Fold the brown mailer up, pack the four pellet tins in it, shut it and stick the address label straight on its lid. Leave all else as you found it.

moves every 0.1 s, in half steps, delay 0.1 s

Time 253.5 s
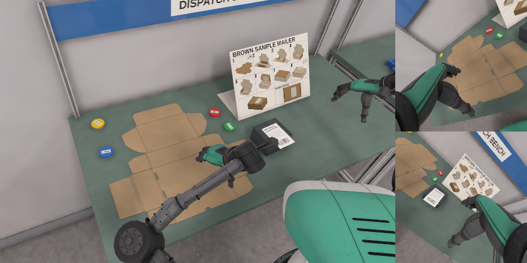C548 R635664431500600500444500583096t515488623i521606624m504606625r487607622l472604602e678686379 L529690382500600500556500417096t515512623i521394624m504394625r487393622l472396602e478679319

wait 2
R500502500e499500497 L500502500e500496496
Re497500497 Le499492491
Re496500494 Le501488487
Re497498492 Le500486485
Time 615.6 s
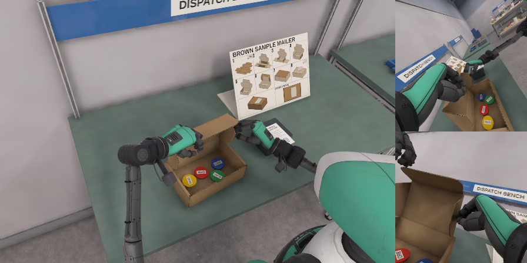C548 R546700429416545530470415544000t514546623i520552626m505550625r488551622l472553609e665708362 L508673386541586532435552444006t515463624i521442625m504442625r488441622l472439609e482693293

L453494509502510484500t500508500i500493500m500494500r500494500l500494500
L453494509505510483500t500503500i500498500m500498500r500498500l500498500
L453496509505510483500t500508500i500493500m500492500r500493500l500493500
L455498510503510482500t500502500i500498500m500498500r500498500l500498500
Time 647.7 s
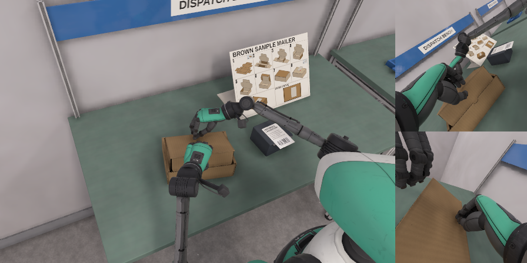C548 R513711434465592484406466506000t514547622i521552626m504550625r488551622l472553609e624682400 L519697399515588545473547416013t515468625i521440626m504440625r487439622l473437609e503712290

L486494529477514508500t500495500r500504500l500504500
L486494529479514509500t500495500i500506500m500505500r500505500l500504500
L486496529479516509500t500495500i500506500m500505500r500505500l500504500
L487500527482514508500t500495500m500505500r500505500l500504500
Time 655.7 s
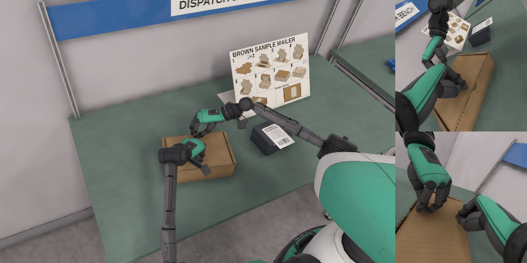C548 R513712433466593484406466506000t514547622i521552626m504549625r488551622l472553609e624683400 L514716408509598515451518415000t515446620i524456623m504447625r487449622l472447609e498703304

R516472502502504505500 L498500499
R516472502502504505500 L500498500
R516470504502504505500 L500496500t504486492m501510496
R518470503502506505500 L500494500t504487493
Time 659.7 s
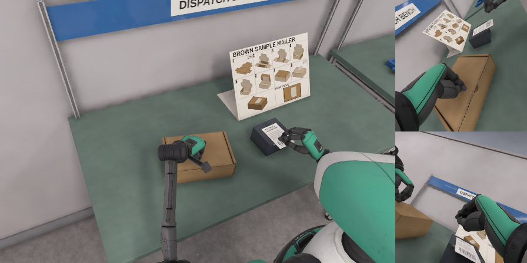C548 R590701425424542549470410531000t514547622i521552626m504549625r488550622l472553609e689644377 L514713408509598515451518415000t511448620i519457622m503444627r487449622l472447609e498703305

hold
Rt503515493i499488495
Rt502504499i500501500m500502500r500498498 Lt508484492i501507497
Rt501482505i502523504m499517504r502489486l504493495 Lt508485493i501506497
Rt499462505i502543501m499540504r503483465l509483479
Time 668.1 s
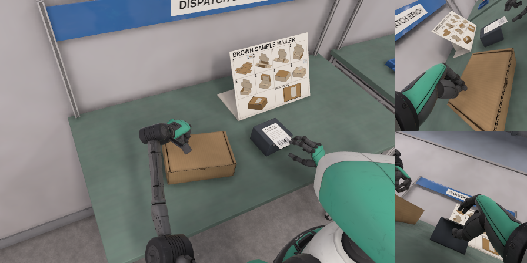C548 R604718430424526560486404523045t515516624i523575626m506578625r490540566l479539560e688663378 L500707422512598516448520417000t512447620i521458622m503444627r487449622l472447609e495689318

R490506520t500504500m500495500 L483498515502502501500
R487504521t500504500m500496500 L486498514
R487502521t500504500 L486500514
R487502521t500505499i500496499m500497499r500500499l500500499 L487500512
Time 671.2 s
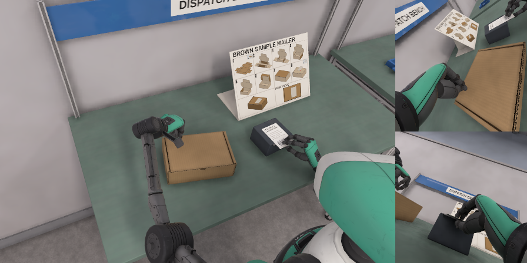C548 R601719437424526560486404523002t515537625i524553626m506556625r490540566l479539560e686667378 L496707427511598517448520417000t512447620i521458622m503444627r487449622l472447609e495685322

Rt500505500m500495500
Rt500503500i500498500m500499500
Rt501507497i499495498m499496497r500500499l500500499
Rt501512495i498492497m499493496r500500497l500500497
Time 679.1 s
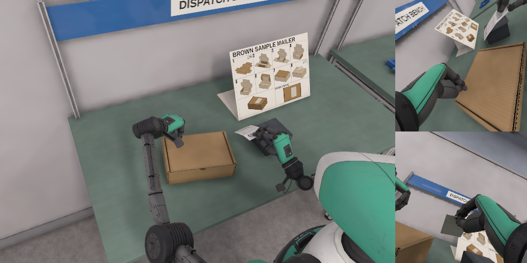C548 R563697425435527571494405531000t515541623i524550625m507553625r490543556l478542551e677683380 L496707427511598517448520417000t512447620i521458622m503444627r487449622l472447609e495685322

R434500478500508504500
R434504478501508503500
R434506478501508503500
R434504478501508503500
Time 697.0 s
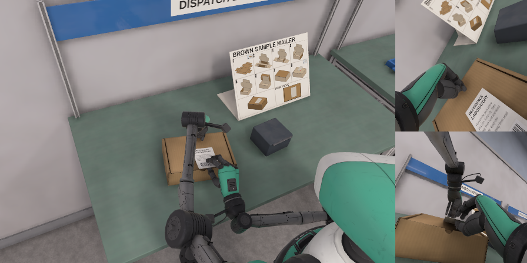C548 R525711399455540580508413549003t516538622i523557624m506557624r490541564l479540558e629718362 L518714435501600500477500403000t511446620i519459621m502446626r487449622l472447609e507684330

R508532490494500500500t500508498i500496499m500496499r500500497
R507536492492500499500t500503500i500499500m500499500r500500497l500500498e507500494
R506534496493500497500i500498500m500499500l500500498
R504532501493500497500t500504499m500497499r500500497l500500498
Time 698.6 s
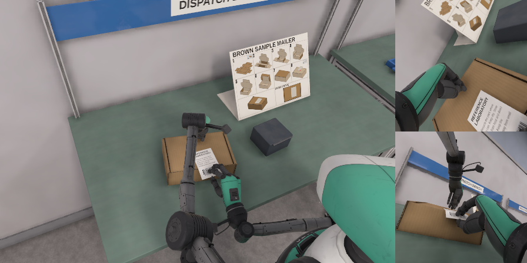C548 R528721397455545577508416553009t515541623i525560626m509570627r490542560l478540555e632719360 L518714434500600501477501403000t511446620i519458621m502446626r487449622l472447609e507684330

R497524518
R498516516
R499508514
R499504513
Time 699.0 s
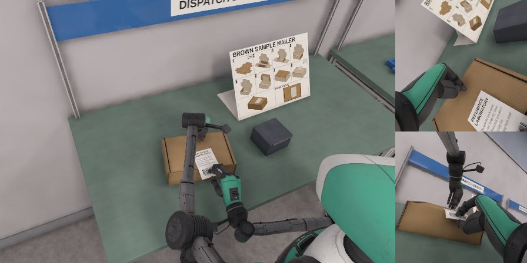C548 R528720397455546577507417555009t514539623i524558625m509569628r490542560l478540555e632719360 L518715434501600500477500403000t511446620i519459621m502446626r487449622l472447609e507684330

R497502512496502499500
R498500510
R499500508500500500500
R500498506502500501500
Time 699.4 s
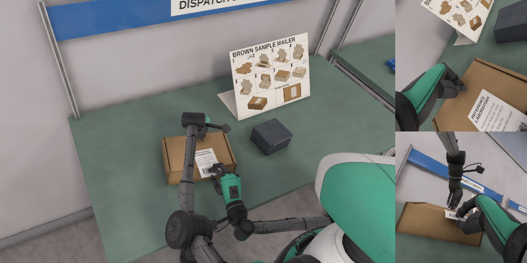C548 R528719398456547577507417555006t516538623i524556625m507564627r490542560l478540555e632719360 L518715435501600500477500403000t511446620i519459621m502446626r487449622l472447609e507684330

R500496506504500501500
R500494506504500501500t500504499
R498494506504500501500t500505498i499498499
R499494504504500501500t500506498i499497499r500500499l501500499 L497506501
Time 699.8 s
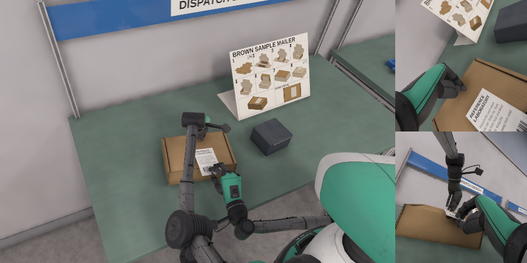C548 R528718399456544578508415552001t516540623i523555625m507558625r490542560l478540555e632718360 L518715435501600500477500403000t511446620i519459621m502446626r487449622l472447609e507684330

R499494502506500500500t500506498i499496498e498496510
R499494502506500500500t500506498i499495498m500496498r500500498l500501498
R499494502506500502500t501507498
R499496502504500501500i499495498m499496498r500501498 L497508501
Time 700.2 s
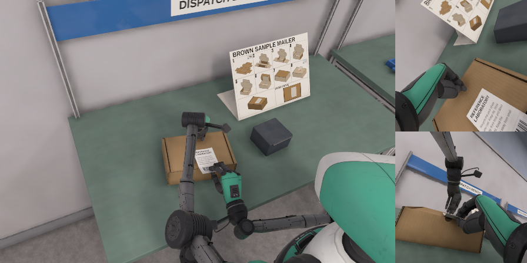C548 R528716399455540580509413548000t515543622i523554624m507556624r490542559l478541553e632718362 L518715435501600500477500403000t511446620i519459621m502446626r487449622l472447609e507684330

Rt501508497r500501498l500500499
R499500502502500501500t501509497i499494498m499495499l500500498
Rr500501498l500501498 L497506501
hold
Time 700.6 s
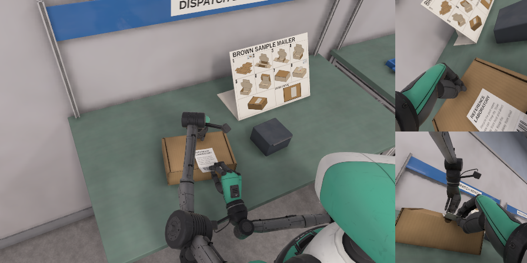C548 R528716399455538581509412547000t515543622i523554624m506555625r490543557l478541551e632718362 L518715435501600500477500403000t511446620i519459621m502446626r487449622l472447609e507684330

R499498502t501510496i499493497m500495498 L497504501
R497492503i499492497 L497500501
R497486503 L497494503
R499484504 L499490502
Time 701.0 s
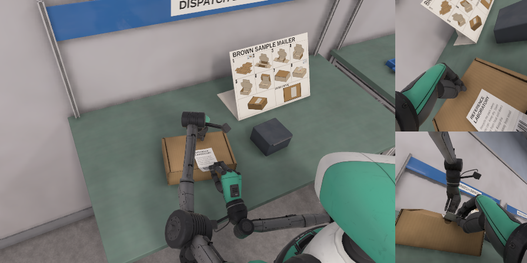C548 R527714399455538581509412547000t515543622i523553624m506555625r490543556l478542551e631718362 L517714435501600500477500403000t511446620i519459621m502446627r487449622l472447609e507684330

R499484502m500495498 L502486501
R499482502 L503486499
R499484504 L494484498503502499500
R496486509500502500500 L481484494504504500500
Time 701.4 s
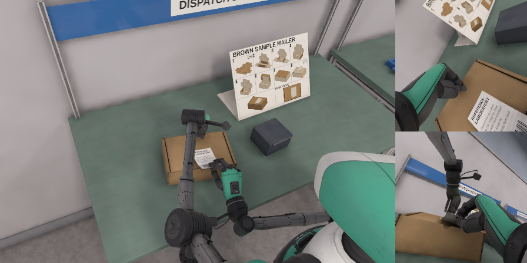C548 R527711400455538581509412547000t515543622i523553624m507555625r490543556l478542551e631718363 L517711435501600500476500403000t511446620i519459621m502446627r487449622l472447609e506683331

R492490514 L467486491507506499500
R491490516500502500500 L466486488507510499500
R491490516500502500500 L464486488507510499500
R494490515500504500500 L467484487507510499500
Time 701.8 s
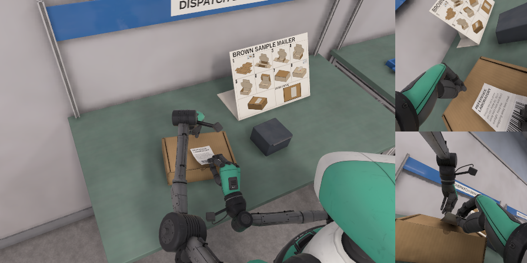C548 R525709403456539581510412547000t515543622i523553624m507555625r490543556l478542551e629717364 L511708433502600505471505404000t511446620i519459621m502446627r487449622l472447609e502684328

R495492517 L468488487508510497500
R494498519500504500500 L470494488508512497500
R492502520 L470498488507512499500
R491502522500502500500 L472500489505512498500
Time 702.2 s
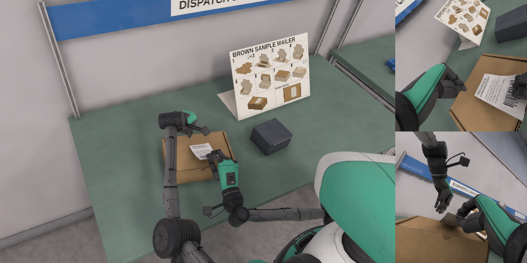C548 R524708407458539582511412547000t515543622i523553624m507555625r490543556l478542551e627717364 L504707431504599510464511408000t511446620i519459621m502446627r487449622l472447609e499685325

R491502522500502500500e488494513 L474500490505512498500
R492502520500504500500 L474500490505512498500
R493504519 L478500491505512498500
R495506513 L484500491503508497500
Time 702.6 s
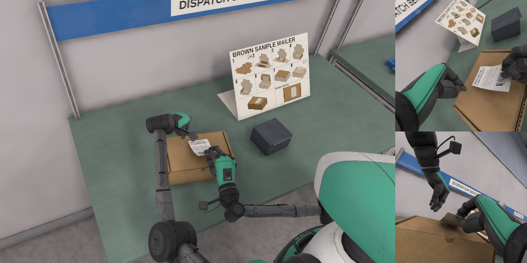C548 R523709412460539583512412546000t515543622i523553624m507555625r490543556l478542551e624716366 L499707429507599514456515412000t511446620i519459621m502446627r487449622l472447609e497685323

R498508510 L491500494503504499500
R500508506 L495500496503502499500
R500506506 L497500497
R499504502
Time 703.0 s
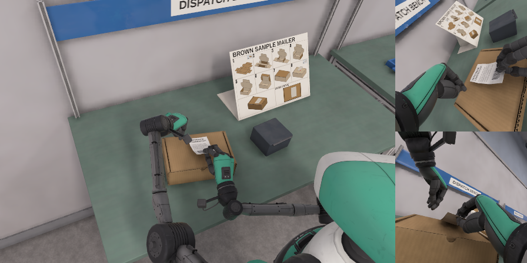C548 R522711414460539583512412546000t515543622i523553624m507555625r490543556l478542551e624716366 L498707428508598515454517413000t511446620i519459621m502446627r487449622l472447609e496685322

L500500500
hold
hold
R500500500501502498500
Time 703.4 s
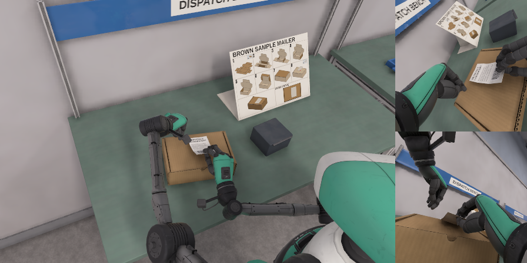C548 R522711414460539583512412546000t515543622i523553624m507555625r490543556l478542551e624716366 L498707428508599515454517413000t511446620i519459621m502446627r487449622l472447609e496685322

R498500499500504494500
R498498499501506492500t501511496i498492497m500496499
R499498497501506492500
R499498497502504494500
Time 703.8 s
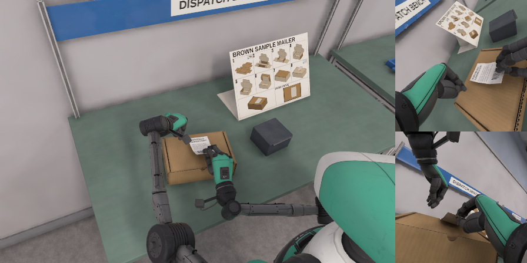C548 R522711413465540585509411545000t515543622i523553624m507555626r490543556l478542551e622716365 L498707428508599515454517413000t511446620i519459621m502446627r487449622l472447609e496685322

R498500499502504494500
R498500499500506494500
R498500499500506494500
hold
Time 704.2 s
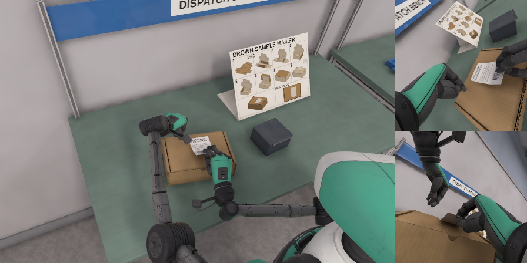C548 R522711413470541586507411545000t515543622i523553624m507555626r490543556l478542551e620716365 L498707428508599515454517413000t511446620i519459621m502446627r487449622l472447609e496685322

R500500500501500498500
R502500501501500498500
hold
hold
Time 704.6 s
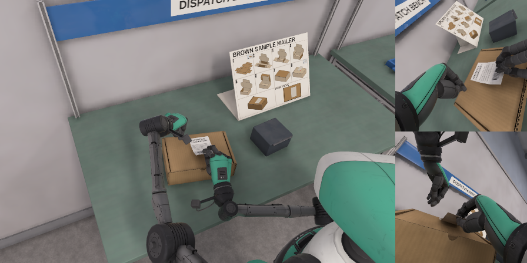C548 R522711413471541586506410544000t515543622i523553624m507555626r490543556l478542551e620716365 L498707428508599515454517413000t511446620i519459621m502446627r487449622l472447609e496685322

L520500504495492502500i501505498
R498498499500502500500 L539502509490486504500t506492496i501502500m503509496r500499500l500499500
R501498498500504500500 L550502514487482506500t504507502i501491503m502502498r500495500l500495500
R501498498500504500500 L549502513487480506500t502514505i500490503m501500499r500496500l500497500
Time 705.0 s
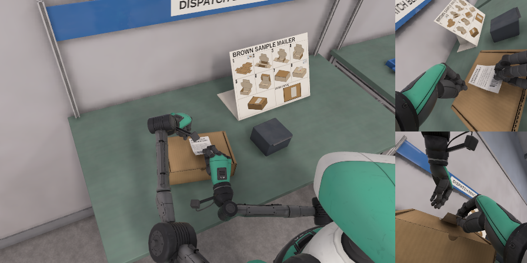C548 R522711413472541587507410544000t515543622i523553624m507555626r490543556l478542551e620716364 L504707430505599510461511408000t513446620i521456623m503446626r487448622l472445609e498685324

R500500500 L547504512485480505500t502519505i501487503m500494500r500493500l500493500
L542508513484480507500t502515505i501489503m501500499r500499500l500499500
L542510515484480507500t503518505i500487503m500496499r500496500l500496500
L542512515485482505500t504516504i500487503m501498499
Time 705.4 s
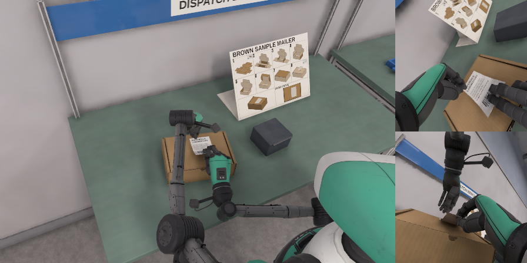C548 R522711413473541587507410544000t515543622i523553624m507555626r490543556l478542551e619716364 L513709432500600499475499403000t511451621i521453622m503443626r487443622l472441609e503683329

L530512510488490502500
L516514504493496501500
L506516500
L503514499
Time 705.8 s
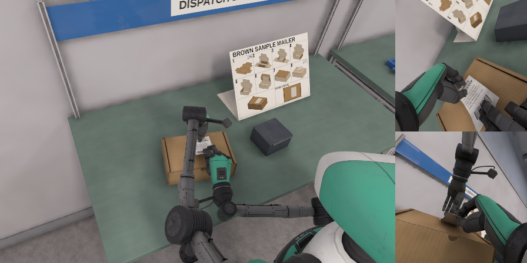C548 R522711413472541587507410544000t515543622i523553624m507555626r490543556l478542551e619716364 L517712433499600493480493402010t515466624i521441625m504440625r487441622l472439609e507682332

L500508500
hold
L500500500
hold
hold
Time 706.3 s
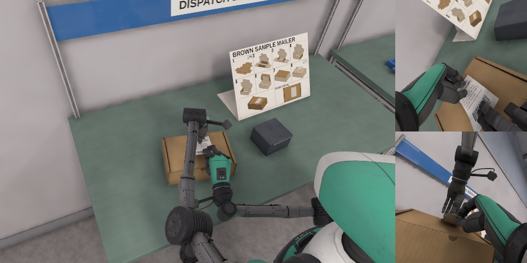C548 R522711413472541587507410544000t515543622i523553624m507555626r490543556l478542551e619716364 L517713433499600493479493402010t515466624i521441625m504440625r487441622l472439609e507682331

L500504500
L500510500
L500512500
L500512500
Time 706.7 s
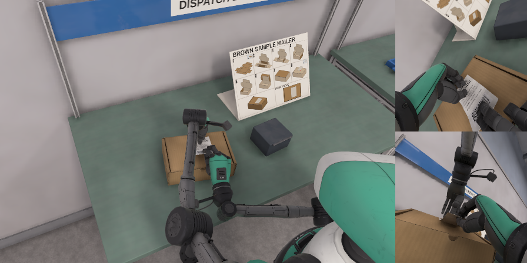C548 R522711413472541587507410544000t515543623i523553624m507555626r490543556l478542551e619716364 L517715433499600494479493402010t515466624i521442625m504441625r487441622l472439609e507683331

L501512498
L499514497i500498501
hold
Li500497501
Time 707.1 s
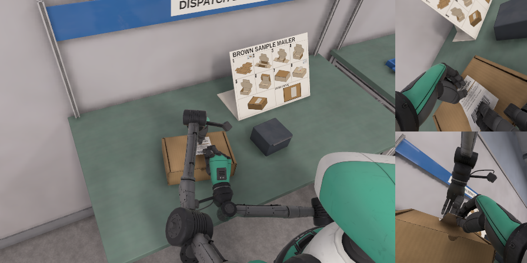C548 R522711413472541587507410544000t515543623i523553624m507555626r490543556l478542551e619716364 L517715433499600494479494402009t515466624i521443625m504441625r487441622l472439609e507683331

Li501496501m500499501
hold
L499514497i501495501
hold
Li500495502
Lm500498502
Li500494502
hold
Rt501509497i499493498 Li501493502
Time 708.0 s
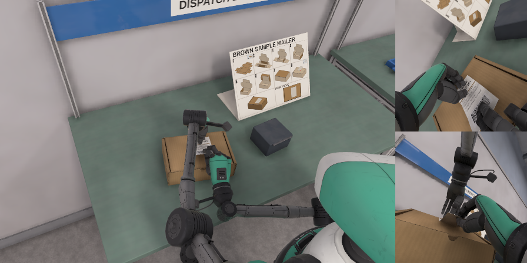C548 R522711413472541587507410544000t515543623i523553624m507555626r490543556l478542551e619716364 L517715433499600495479494402009t515466624i521442625m504441625r487441622l472439609e507683331

Rt500503499i500498499m500499499
Rt500499500i500501500m500501500
Rt500499500i500502500m500502500 Lm499497501
Rt500498500i500502500m500502500 Li500492502
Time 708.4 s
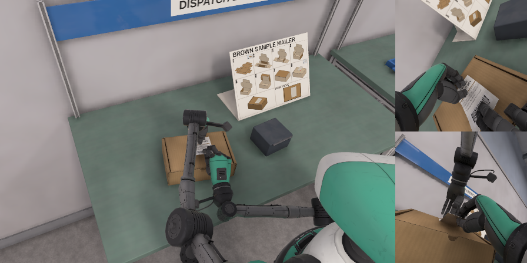C548 R522711413472541587507410544000t515542623i523553625m507556626r490543556l478542551e619716364 L517715433499600495479494402009t515466624i521442625m504441625r487441622l472439609e507683331

Rt500497500i500503500m500503500
Rt500496500m500503500
Lm500498502
Rt501498500 Li501492502
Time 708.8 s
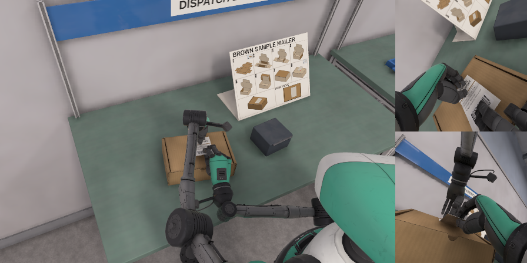C548 R522711413472541587507410544004t514539623i523556625m507559626r490543556l478542551e619716364 L517715433499600494479494402010t515466624i521442625m503441625r487441622l472439609e507683331

Rm500501500
Rt501497500i500502500m500503500r500499501l500500501
R499498502t501491501i500506501m500505500r500498503l501498503
R500496504i500504500m499502499r500497504l500499503 Li501492502
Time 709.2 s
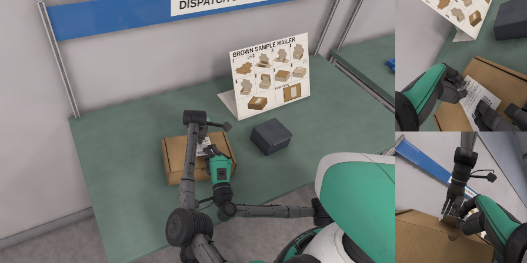C548 R522711413472541587507410544008t514536623i523557625m507561626r490543556l478542551e619716364 L517715433499600495479494402010t515466624i521441625m504441625r487441622l472439609e507683331

R500494506t501486501i501508501m499505500r500498506l500499504
Rt502488500r500500504l500499502
R499498504t502490500m500504500r500500503l501498504 Li500491502m501497501
Ri500502500r500500502
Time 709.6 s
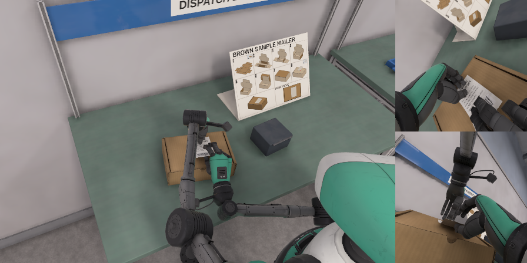C548 R522710414472541587507410544028t514522624i524566626m506566626r490540562l478540555e619716365 L517715433499600495479494402010t515466624i521441625m504441625r487441622l472439609e507683331

Rt503498501r500500502l501499504
Rt503500501r500500502l500500502
Rt503502501r500500502
Rt502503501
